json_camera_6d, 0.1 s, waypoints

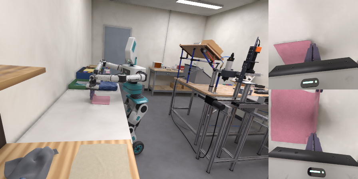R -508 42 1675, -16 98 10, -97 -14 -20, 3. L -476 99 1496, -22 88 42, -97 -14 -22, 3. Base. Camera 1455, 9 -95 -29
{"right": {"position": [-0.508, 0.042, 1.675], "rotation": [0.181, 0.131, -0.975, -0.970, -0.142, -0.199], "gripper": 0.003}, "left": {"position": [-0.476, 0.099, 1.496], "rotation": [0.140, 0.457, -0.878, -0.965, -0.135, -0.224], "gripper": 0.003}, "base": [0.000, 0.000, 0.000]}

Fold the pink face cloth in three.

{"right": {"position": [-0.534, 0.060, 1.677], "rotation": [0.181, 0.135, -0.974, -0.971, -0.134, -0.199], "gripper": 0.000}, "left": {"position": [-0.499, 0.122, 1.500], "rotation": [0.145, 0.458, -0.877, -0.966, -0.125, -0.225], "gripper": 0.000}, "base": [-0.001, 0.000, -0.001]}
